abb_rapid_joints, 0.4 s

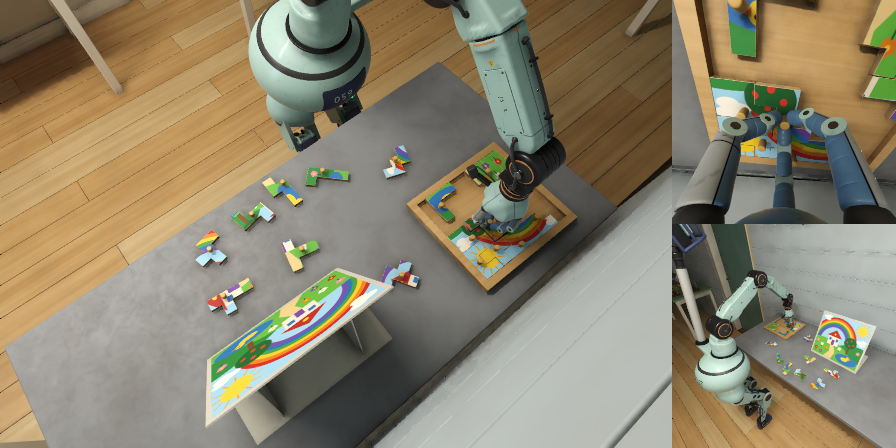R joints -1 47 81 0 44 -65, 564 5 44, -1 0 -100, 41 91 -1, 8, tips 0 -11 146, 11 6 146, -10 6 146. Torso joints 255. Base. Camera 679 -517 932, -34 25 -91, 63 78 -2
MoveAbsJ [-0.6,46.7,80.7,-0.4,44.0,-65.1], vmax, fine, tool0;
g_MoveTo 7.5;
Set_thumb [0.0,-10.7,146.2];
Set_index [11.1,5.9,145.7];
Set_middle [-10.2,6.4,146.2];
Set_torso [255.0];
Set_base [0.0,0.0,0.0];

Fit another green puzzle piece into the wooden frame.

MoveAbsJ [-0.6,47.4,80.7,-0.4,43.3,-65.1], vmax, fine, tool0;
g_MoveTo 0.0;
Set_thumb [0.0,-6.2,144.3];
Set_index [4.8,2.6,142.9];
Set_middle [-3.9,2.5,142.6];
Set_base [0.0,-0.2,0.0];
